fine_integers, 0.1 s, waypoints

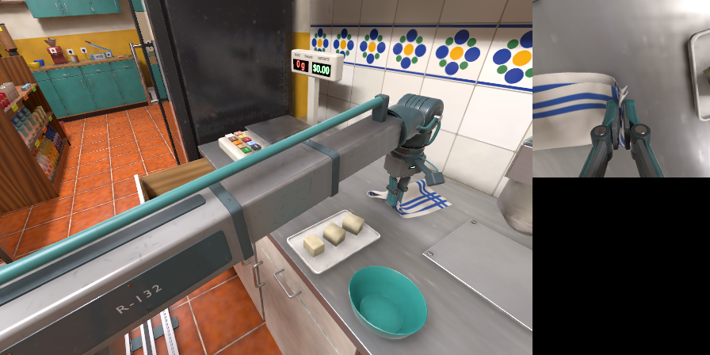R 809 46 911, 0 0 -100, -96 28 0, 3. Base. Camera 289 -242 1335, 39 74 -55, 86 -50 -7
80859,4629,91145,18874,-25111,38,313,0,0,0

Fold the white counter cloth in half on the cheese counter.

84759,4570,98761,18901,-25069,37,538,-2,55,1
